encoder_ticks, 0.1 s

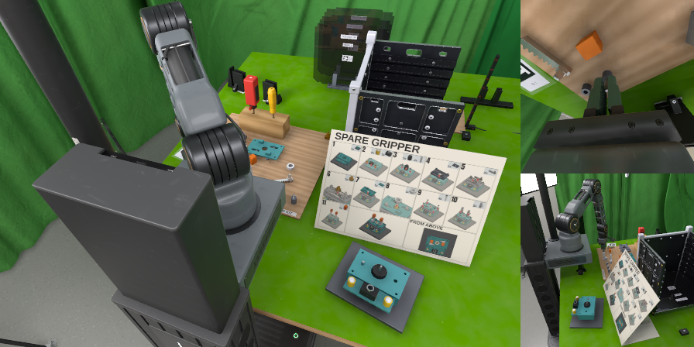R joints -45 51 118 0 11 73, 318 256 52, 0 0 -100, -48 -88 0, 7. Torso joints 592. Base. Camera -363 -300 851, 63 31 -71, 37 -93 -7
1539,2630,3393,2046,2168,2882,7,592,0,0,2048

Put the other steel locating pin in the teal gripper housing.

1538,2605,3406,2046,2180,2882,0,592,0,0,2048
